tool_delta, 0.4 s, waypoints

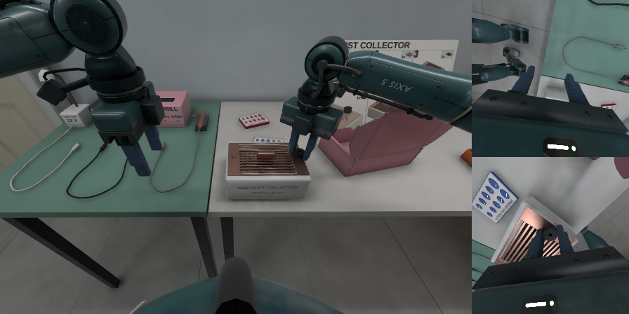R 156 302 354, 1 100 0, 77 0 -63, 26. L -162 237 265, 0 100 0, -1 0 100, 60. Base. Head 0 42. Camera 399, 0 67 74, 100 0 0

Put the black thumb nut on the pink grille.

R499499500501500572496 L500500500500500500500 B500500500 E500500
